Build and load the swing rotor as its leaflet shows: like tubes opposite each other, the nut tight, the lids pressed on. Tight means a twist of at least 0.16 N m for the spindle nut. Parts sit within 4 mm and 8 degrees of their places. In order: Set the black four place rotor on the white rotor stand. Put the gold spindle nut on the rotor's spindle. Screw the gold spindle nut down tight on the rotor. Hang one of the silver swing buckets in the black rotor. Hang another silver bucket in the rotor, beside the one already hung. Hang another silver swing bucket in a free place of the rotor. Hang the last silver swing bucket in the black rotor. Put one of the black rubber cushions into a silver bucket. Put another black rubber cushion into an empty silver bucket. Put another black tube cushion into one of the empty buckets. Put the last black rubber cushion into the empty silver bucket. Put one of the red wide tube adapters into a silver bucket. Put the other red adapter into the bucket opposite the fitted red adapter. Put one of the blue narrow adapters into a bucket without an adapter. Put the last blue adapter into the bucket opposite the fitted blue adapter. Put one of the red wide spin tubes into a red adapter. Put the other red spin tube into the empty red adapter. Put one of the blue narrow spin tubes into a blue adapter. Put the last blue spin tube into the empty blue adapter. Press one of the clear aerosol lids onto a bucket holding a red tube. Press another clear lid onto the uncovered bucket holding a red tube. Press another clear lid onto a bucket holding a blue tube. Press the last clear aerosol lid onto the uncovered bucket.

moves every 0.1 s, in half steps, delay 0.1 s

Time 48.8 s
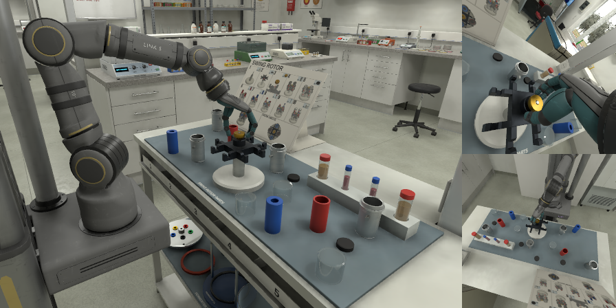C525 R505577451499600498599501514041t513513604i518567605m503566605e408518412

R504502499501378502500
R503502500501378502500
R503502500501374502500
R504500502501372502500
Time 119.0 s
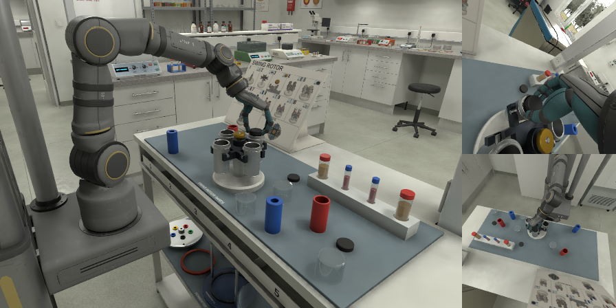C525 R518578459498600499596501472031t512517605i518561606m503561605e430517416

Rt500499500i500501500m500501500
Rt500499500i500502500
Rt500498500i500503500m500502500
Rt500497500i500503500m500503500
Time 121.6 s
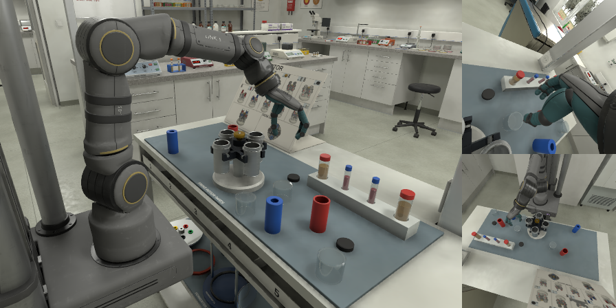C525 R536570433498600499596501472043t512511605i518567606m503567605e448516390

hold
hold
hold
hold
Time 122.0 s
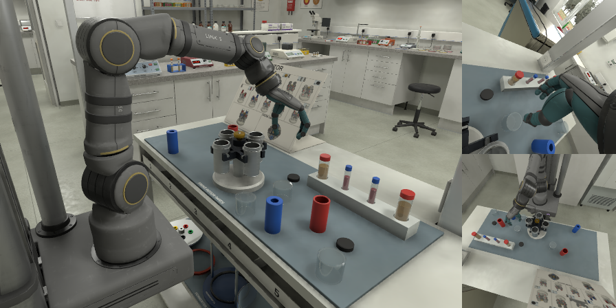C525 R536570434499600499596501472043t512511605i518567606m503567605e448516390

hold
R509494482500498500500
R517490463500496500500t500498500i500502500m501502500
R531498439500494500500
R538512423500494500500i500502500
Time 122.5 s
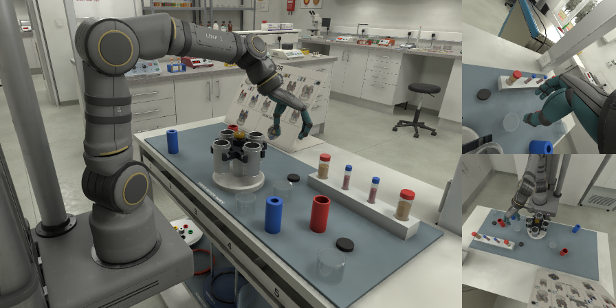C525 R538569429498600499596501473045t512511605i518568606m503568605e447516388

R545528410500492500500m500501500
R548538403500492500500
R549542399500492500500
R549544399500494500500
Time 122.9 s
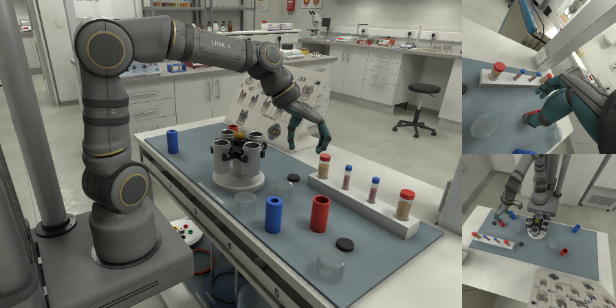C525 R546575413498600499598502478047t512510605i518569606m504569605e448516386

R549548399502494499500
R548550403502494499500
R546556407499492498500
R542562415499492498500
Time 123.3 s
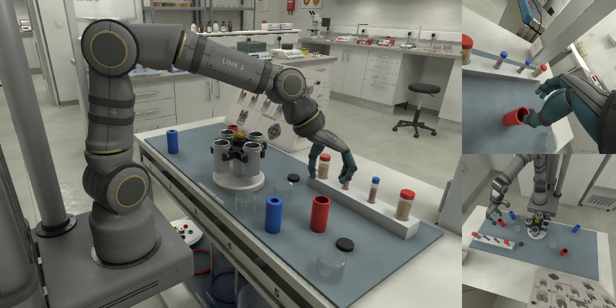C525 R555584394498600500598502482047t512510605i518569606m504569605e454517391

R535566431499492498500
R526566449499494498500
R516560469499494498500
R509550485500494500500
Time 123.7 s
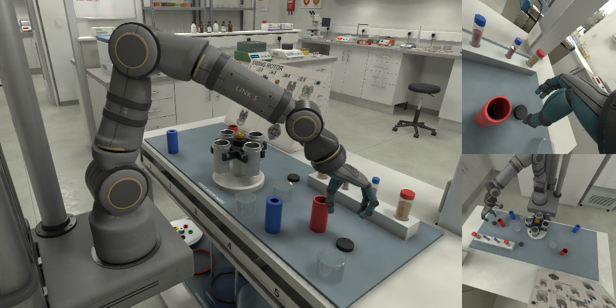C525 R561596382499600499599501487047t512510605i518569606m504569605e463520394

R503530495
hold
hold
hold
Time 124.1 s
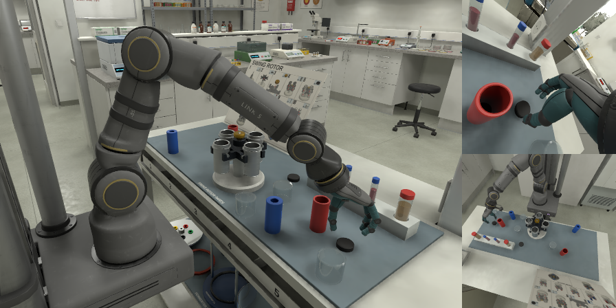C525 R561601381499600499599501489047t512510605i518569606m504569605e465521394

R502518499
R502534499502502499500
R502544499
R500540500
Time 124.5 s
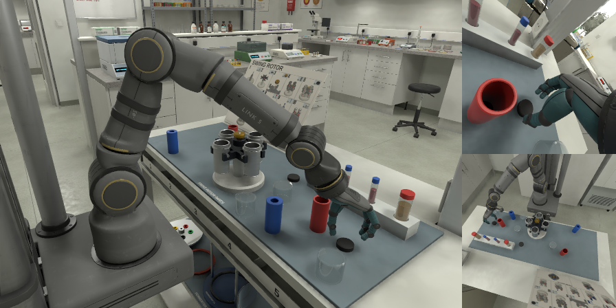C525 R562606381499600500599501488047t512510605i518569606m504569605e468522393

R500530500
R500520500t501503500i500497500m500497500
R500512500t501508500i500492500m500492500
R501508502t500512500i500488500m500488500
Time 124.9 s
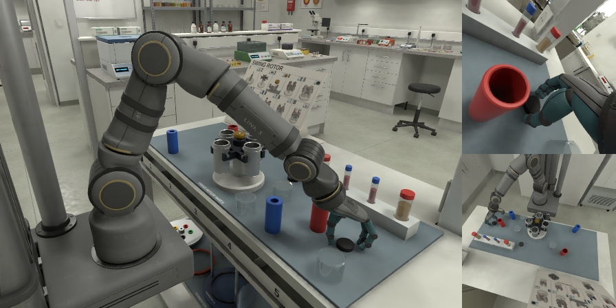C525 R561611381499600500599501488042t513512605i518566606m504566605e470522393

Rt500503500i500498500m500499500
Rt500508499i499495499m500498500
Rt501511497i499494498m500498499
R500500500
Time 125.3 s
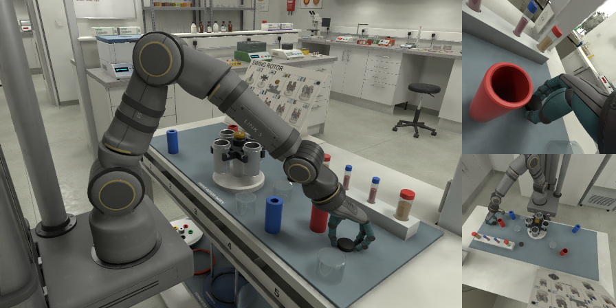C525 R562611381499600500599501488030t513518605i518561605m504561605e470523393

Rt501511497i500492498m500496499
R500496500t501510498
R500476500
R501452502
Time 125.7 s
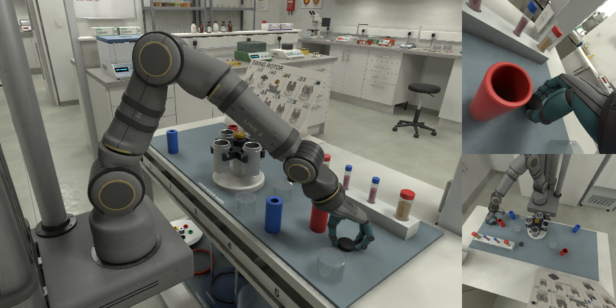C525 R561610381499600500599501488029t513519604i518561605m503560605e469522393

R497426505
R490410513
R478400530500498500500
R465402546
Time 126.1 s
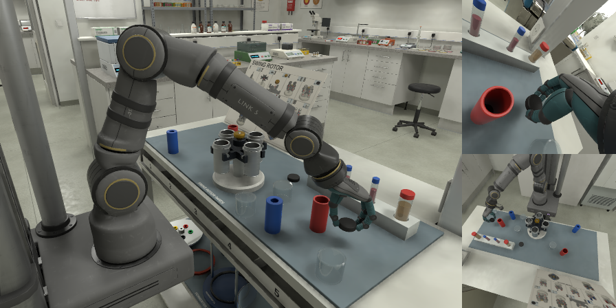C525 R560595383500600500599500489029t513519604i518561605m503560605e460519393

R449416561
R438434573
R430452585
R427464592
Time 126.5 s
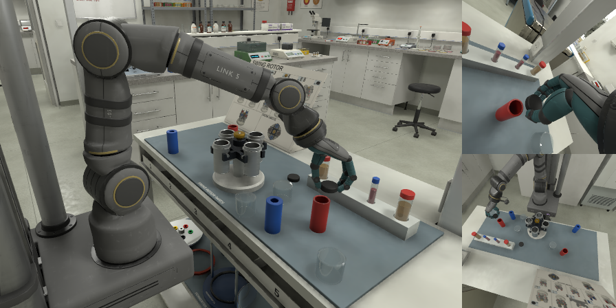C525 R549581396500600500599500489029t513519604i518561605m503560605e446516383

R426472596
R424478597
R424478597
R423478595500500503500
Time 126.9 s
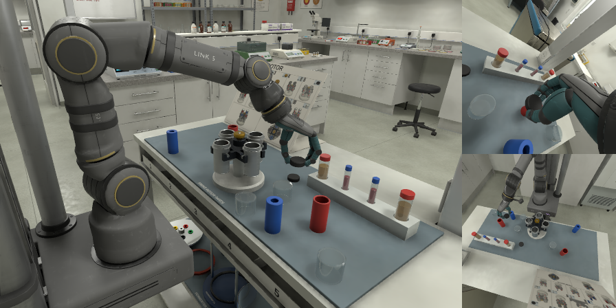C525 R535576414500600500599500489029t513519604i518561605m503560605e438517378

R423480595
R426484593
R432492585
R444500574
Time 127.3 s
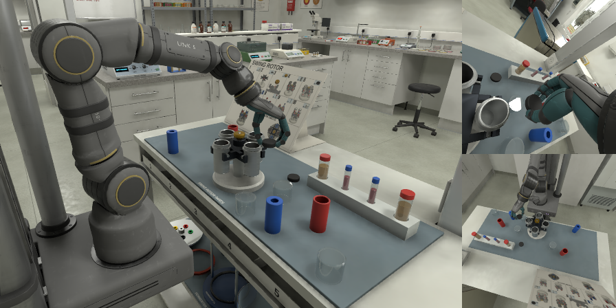C525 R520573431500600499599500489029t513519604i518561605m503560605e436517378

R460512553
R475522533
R488520517
hold
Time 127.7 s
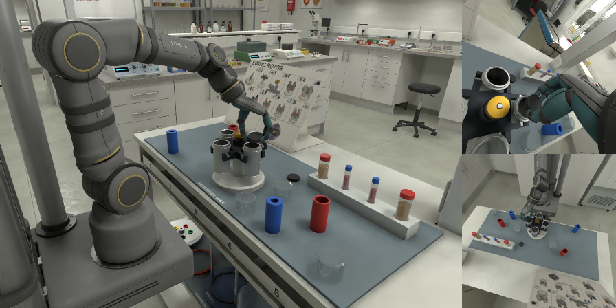C525 R514576439499600499599501489029t513519604i518561605m503560605e436517379

hold
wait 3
R500500497t500508498i500494499
R501502494t499506499i500495499m500498499
R501506494t499505500i500496500m500499500
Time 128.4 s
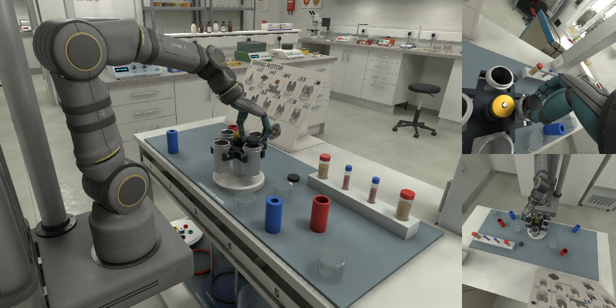C525 R514576439499600500599501489029t513519604i518561605m503560605e436517379

R500508497t500504500i500497500
hold
R501504502t501504499
R503502500
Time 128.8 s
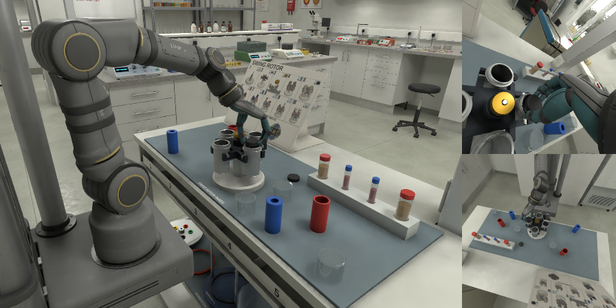C525 R514577438499600499599501489030t512518605i518561605m503560605e436517379

hold
Rt501503500i499498500m500499500
Rt500502500
Rt500501500i500499500m500499500
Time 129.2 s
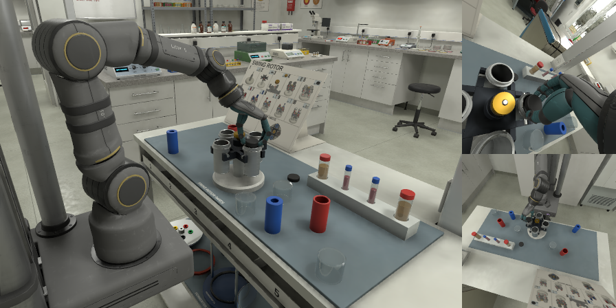C525 R514578438499600499599501489031t512518605i518561606m503560605e436517379

Rt499500500i501500500m500501500
Rt500499500i501501500m500502500
Rt500498500i500502500m500503500
Rt500497500i500503500m500503500
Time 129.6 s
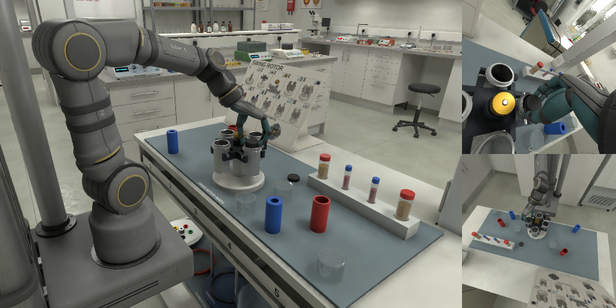C525 R514578438499600499599501489033t512516605i519562606m503562605e436517379

Rt500495500i500505500m500505500
hold
Rt501497500i499502500
hold
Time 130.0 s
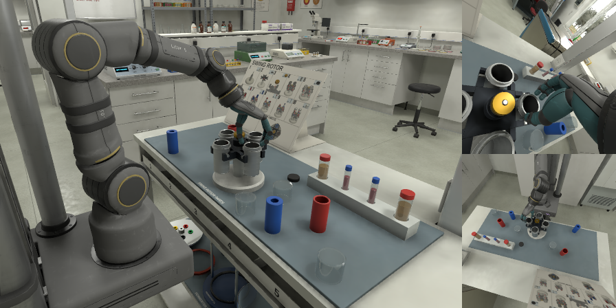C525 R514578438499600499599501489043t512512605i518567606m503567605e436517379

hold
hold
R503480500500498500500
R507462502500496500500t500498500i500502500m500502500
R518462506500484500500i500503500m500503500
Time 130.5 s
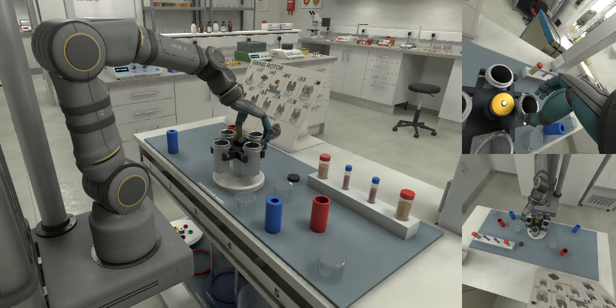C525 R514574438499600500600501490044t513511605i518567606m503567605e436517379

R527476511500470500500
R537494517498462501500m500501500
R543502519500458500500
R548510521500458500500
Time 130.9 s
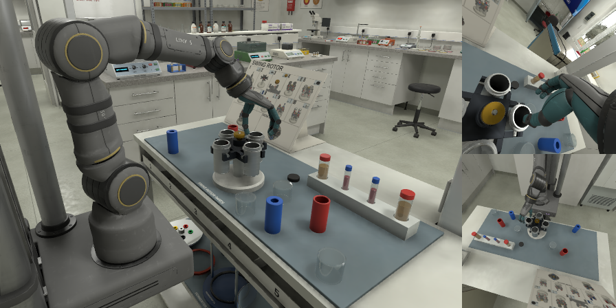C525 R520572441499600499599502512047t513510605i518570606m503570605e438517380

R548512521500458500500
R549516520500460500500
R550516521502458499500
R550518521502458499500
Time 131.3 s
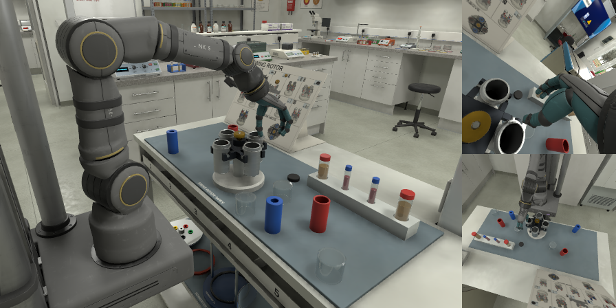C525 R529575446499600498592502538047t513510605i518570606m503570605e444516385

R548522521502458499500
R543526519500460500500
R542530517500460500500
R539534517502458499500
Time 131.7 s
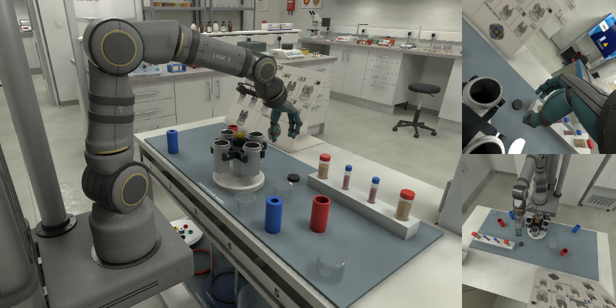C525 R537579450499600498579502561047t513510605i518570606m503570605e451517393

R538538516502458499500
R531540513502458499500
R524542511502458499500e543518540
R519544508502458499500
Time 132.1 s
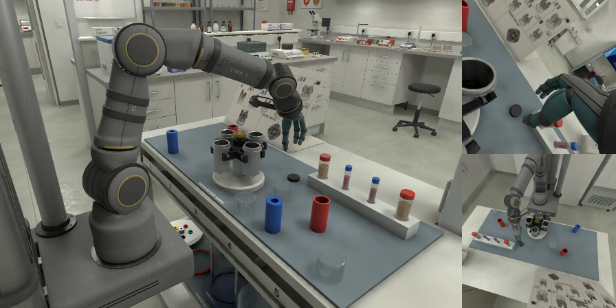C525 R543587453500600498560502580047t513510605i518570606m503570605e459520401

R516542507502458499500
R513538503502458499500
R510536502500458500500
R506532501500460500500
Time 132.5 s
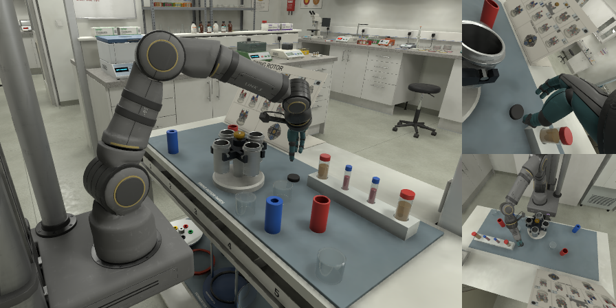C525 R545594454501600498536501593047t513510605i518570606m503570605e467524406

R503530500500460500500
R502528499500464500500
R503526500500472500500
R503518500500484500500
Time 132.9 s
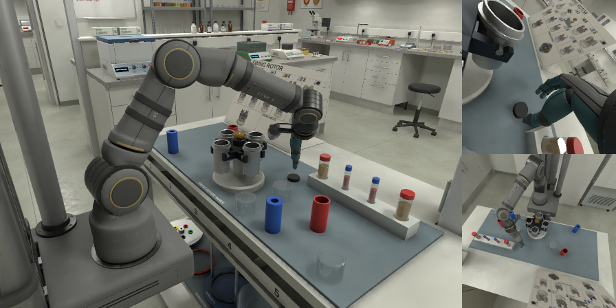C525 R545600454501600498514501599047t513510605i518570606m503570605e474528408

hold
hold
hold
R500518500
R500534500501500502500
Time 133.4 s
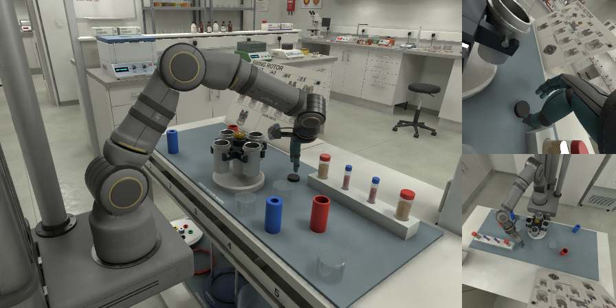C525 R545601454501600499511501599047t513510605i518570606m503570605e475529408

R500544500
R500542500
R500532500
R502522499t500503500i500498500m500497500
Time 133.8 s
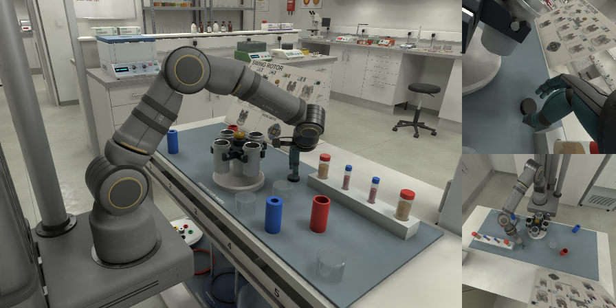C525 R545609454500600499511501599047t513510605i518570606m503570605e477531409

R502512499t500508500i500493500m500491500
R502508499t500512500i500489500m500488500
Rt500501500i500497500m500498500
Rt500506499i500496499m500498499
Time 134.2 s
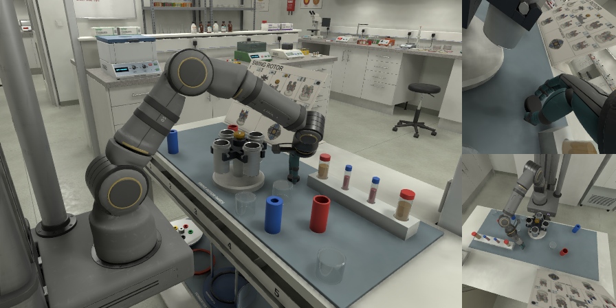C525 R545611454501600499511501599032t513517605i518562606m503561606e478531409

Rt501509498i500495499m500497499
Rt501512497i500492498m500495499
hold
R500496500i500492498
